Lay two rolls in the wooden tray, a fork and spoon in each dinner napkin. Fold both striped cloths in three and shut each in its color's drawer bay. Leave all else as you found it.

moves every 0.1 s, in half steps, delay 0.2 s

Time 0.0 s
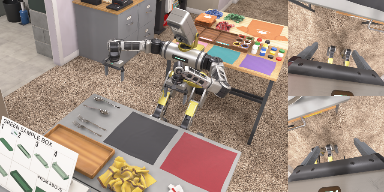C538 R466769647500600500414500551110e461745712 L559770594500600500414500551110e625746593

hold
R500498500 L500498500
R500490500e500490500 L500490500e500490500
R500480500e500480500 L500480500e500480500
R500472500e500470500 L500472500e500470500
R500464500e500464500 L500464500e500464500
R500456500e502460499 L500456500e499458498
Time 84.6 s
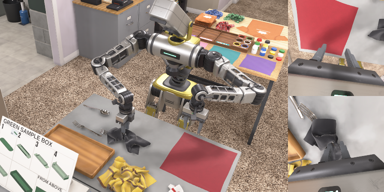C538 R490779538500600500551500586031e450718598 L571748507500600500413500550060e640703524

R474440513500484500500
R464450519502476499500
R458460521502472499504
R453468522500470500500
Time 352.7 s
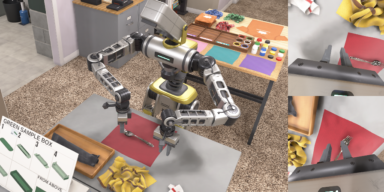C538 R484771528499600501485499599028e446707588 L537769488500600500414500552028e607720504

R468502495500466500500 L477508499
R469502493500466500500 L479506501
R472502494500464500500 L479506501
R473504492500464500500 L480506499
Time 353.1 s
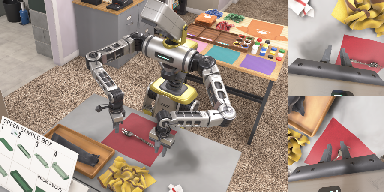C538 R476772527499600500460499592028e444707590 L532771488500600500414500552028e603721503

R473506492500466500500 L480506499
R472508494501466499500 L482508501
R473508495501466499500 L482510501
R473510492500466500500 L480512499
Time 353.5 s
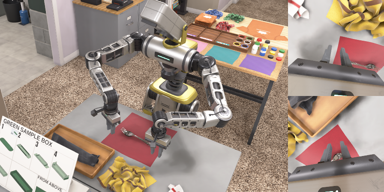C538 R470773525499600501437499578028e444707591 L528772488500600500414500552028e598722503

R473514492501466501500 L480514499
R475522494501468501500 L482520498
R479538492500472500500 L483536497e483508502
R485550492500480500500 L486552497
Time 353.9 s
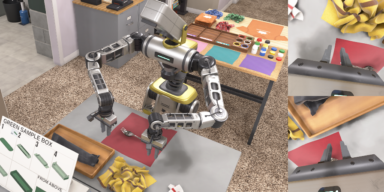C538 R464776523499600501419498559028e444709591 L524776487500600500414500552028e594723503

R492550494500490500500 L493550498
R497540497 L499540499
R499522499 L500522500
R500506500499500501500
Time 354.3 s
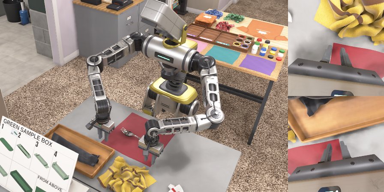C538 R462786522499600501414499551028e446714589 L522786487500600500414500551028e592727504

hold
hold
R500502500 L500502500
R500504500 L500506500
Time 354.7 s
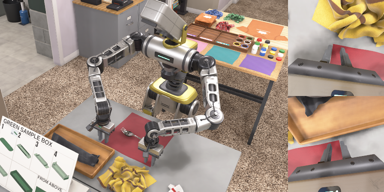C538 R462787522499600501414498551028e446714590 L522787487500600500414500552028e592727504

R501508501 L500508500
R501510501 L501508501
R501510501 L501508501
R503506500 L500506500
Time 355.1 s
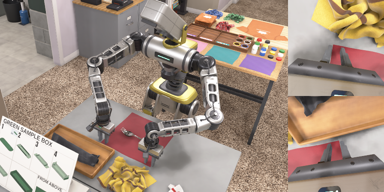C538 R462789522499600501414499551028e446715590 L522788487500600500414500552028e592728505

hold
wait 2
R500502500 L500502500
R500504500 L500504500
R500506500 L500506500
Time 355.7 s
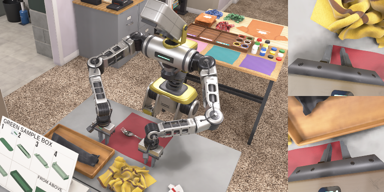C538 R463789522499600501414499551028e446715589 L522789487500600500414500552028e592728505

R499508501 L500506500
L500508500
hold
R500508500501500499494 L499510501501500499495
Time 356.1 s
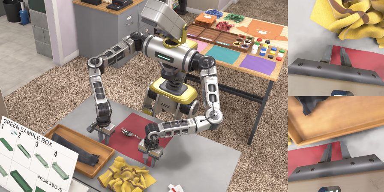C538 R463790522499600500414499551028e446715590 L522790487500600499414500552028e591728505

R501508499 L499508501
R501508499501500501495 L499508501501500499494
R501508499 L499508501
R501508499501500501495 L499508501499500499493
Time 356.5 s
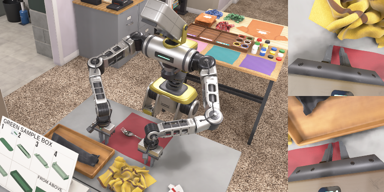C538 R463790522500600500414500551018e447716589 L521790488499600500414499552019e591728505

R504508499 L499508501
R503508500501502501496 L501508501500498497497
R503508500 L499508501
R501508499503500500497 L499508501501500499497
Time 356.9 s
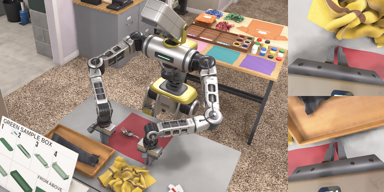C538 R464790521499600500414499551009e447716589 L520790488499600500414499552008e590729505

R501508499 L497508503
R501508499 L497508503
R504508499500500500500 L497508503
L497508503
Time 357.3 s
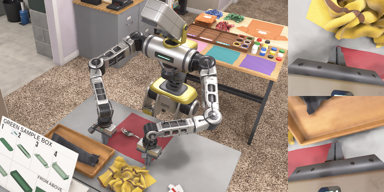C538 R464790521499600501414499551002e448716588 L520790488499600500414499551004e590729505

hold
hold
hold
hold
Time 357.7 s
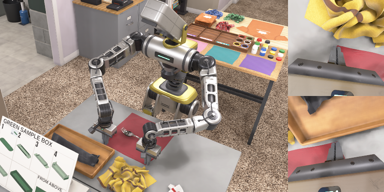C538 R465790521499600500414499551002e448716588 L519790489499600500414499551002e589729505

hold
R501500501 L501500501
R500492503 L500492503
R498478504 L500478503
R500468506 L500468503
R503466506499500501500 L504468504497500500500
R505468509496500504500 L507470507494500503500
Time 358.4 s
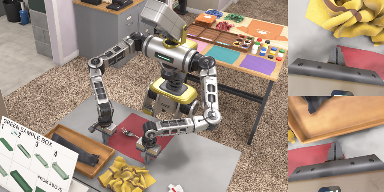C538 R465787522499600500414499551002e446713589 L519786489500600500414499551002e590727505

R505470511493500504500 L507470510493500504500
R507472513491500505500 L507470513491500505500
R508474514490500507500 L509474516490500507500
R511476517490500507500 L511476517489500505500
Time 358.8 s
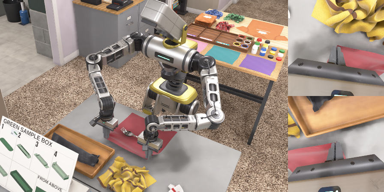C538 R466779524496600496414499551002e443709592 L520780491497600496414500551002e594725504

R511476517489500505500 L512478519489500505500
R511478520491500505500 L512478519490500507500
R512480522491500505500 L514480520491500505500
R512482522491500505500 L512482522491500505500
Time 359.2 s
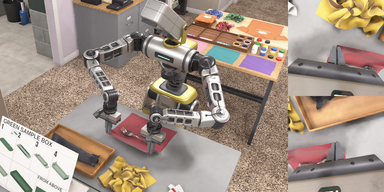C538 R468774527492599488414499551002e439706597 L523774495492599487414500551002e600724504

R513484523491500505500 L512484524491500505500
R515486524491500505500 L515486524491500505500
R515492524490500507500 L515492524491500505500
R516496526490500507500 L515496524489500505500
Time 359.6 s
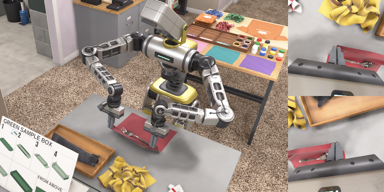C538 R471770532487597481414499551002e436704601 L526770500488597480414500551002e604724504

R516498526489500505500 L516500526489500505500
R516500526489500505500 L518502527490500507500
R518504527490500507500 L516502526490500507500
R516504526488500508500 L515502524488500508500e518500505
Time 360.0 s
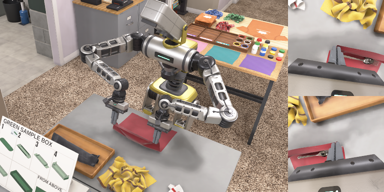C538 R475769538483595473414499551002e435704604 L529769506483595472414500551002e609724506

R513504526488500508500 L516506526487500507500e518502505
R513506526488500508500 L516506526487500507500
R513512523487500507500 L515510524489500505500
R512518522489500505500 L512516522490500507500
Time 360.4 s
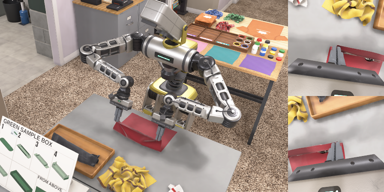C538 R478770544477591464414499551002e434706606 L533770512478591464414500552002e613725507

R512520519490500507500 L511522517490500507500
R511524517491500505500 L509526516490500507500
R509526516491500505500 L509526516491500505500
R509528516491500505500 L509526516490500504500
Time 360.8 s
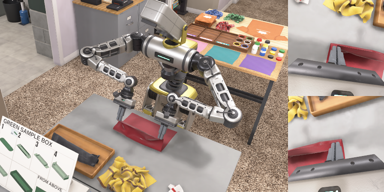C538 R481774548473586457414499552002e434711606 L535774516473586456414500551002e616729510

R510528513491500505500 L508528514490500504500
R508530512491500505500 L505528514491500505500
R510530510491500505500 L504528513493500504500
R510528507493500504500 L503530511493500504500
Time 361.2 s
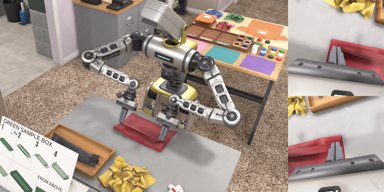C538 R483780551469582451414499552002e436717606 L537780519470581450414500551002e617733512

R507522504496498504500 L500524508496500504500
R503516503497500503500 L500516506497500503500
R501510501 L501508504
R501504501
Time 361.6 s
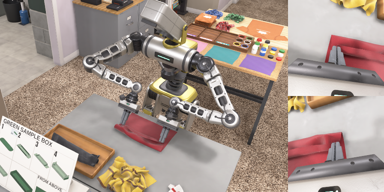C538 R485785553467578447414498551002e438721605 L537785521468578447414500551002e617737515

L500500500
hold
R500500500500500500505 L499500499500500500505
L501500499
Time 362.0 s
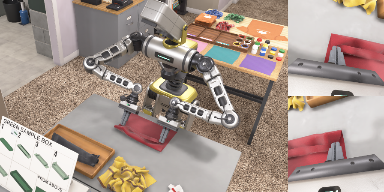C538 R485786553467578447414499552002e438722605 L538786522468578446414500551002e617737515

R499500501500500500506 L503500497500500500508
R497500503 L504502496
R496500504500500500508 L504502496500500500507
R496502504 L506500497
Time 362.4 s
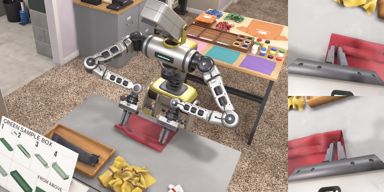C538 R485786553467578447414499552010e438722605 L538786521468578446414500551011e618736515

R496502504500500500503 L504500499500500500504
L503500497
R499500501 L503500497
hold
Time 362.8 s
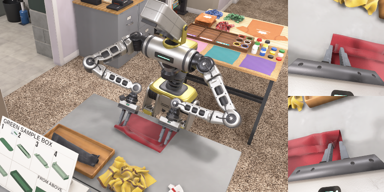C538 R484786554467578447414499552021e437721606 L539786521468578446414500551022e619736515

hold
hold
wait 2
R499490501506500497505 L501492501506500497504
R501480504510500493500 L504480502513500493500e495480489
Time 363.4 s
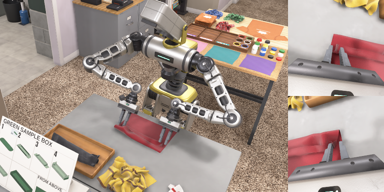C538 R484786554467578447414499552021e437721606 L539786521468578446414500551022e620736515

R504472507516500491500 L506472503520500486500e492472480
R505470511522500488500 L507470507526500484500e489472480
R505476514524500485500 L510478510527500482500e495476483
R508486517526500484500 L511486512529500484500e495478489
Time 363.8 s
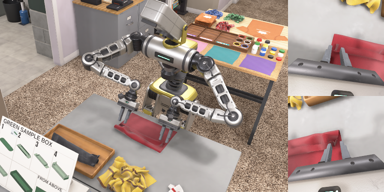C538 R484781556472586457414498552026e435716607 L540781521475587458414500551026e618730511

R511492520526500484500 L514492515530500482500
R511494523529500484504 L517494515529500481504
R513496529529500484500 L518496519527500482500
R516496532526500484500 L519496523529500484500
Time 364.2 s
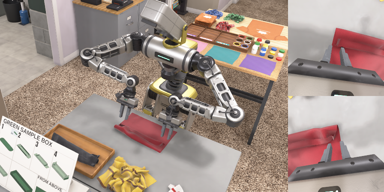C538 R486778560484596475414499551030e434711608 L543779524487597478414500551030e617726509

R521498540523500487500 L524498535529500484500
R526502547520500489500 L530502543526500484500
R530506555516502491500 L535506552523500487500
R531512556512502492503 L539512556520500489503
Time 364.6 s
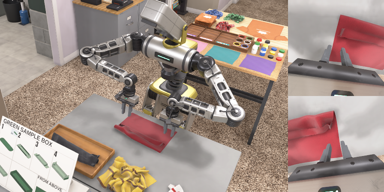C538 R491778569494600493414498551030e433711609 L549778532499600499414500551030e617726509

R532520555509500495500 L539520559517500489500
R528524547507500496500 L535526555513500490495
R518530530 L522530535509500495500
R508532512501500499495 L510530513
